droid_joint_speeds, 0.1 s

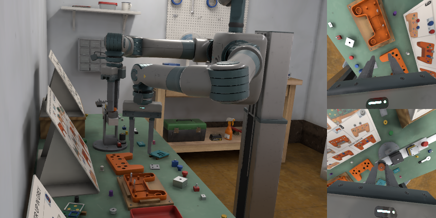R joints 90 -1 -84 84 88 -96 108, 566 135 186, 1 0 -100, -39 -92 0, 26. L joints 79 72 -87 128 83 -86 -36, 452 376 98, 0 0 -100, 100 -5 0, 49. Torso joints 679. Base. Camera 478 1505 503, -8 -97 -22, -100 7 6

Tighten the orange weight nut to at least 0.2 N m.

[-0.04, -0.01, 0.05, 0.02, -0.07, -0.04, 2.14, 1.00, 0.00, 0.00, 0.00, -0.01, 0.00, 0.00, -0.01, 0.62, 0.000, 0.000, 0.000, 0.00]
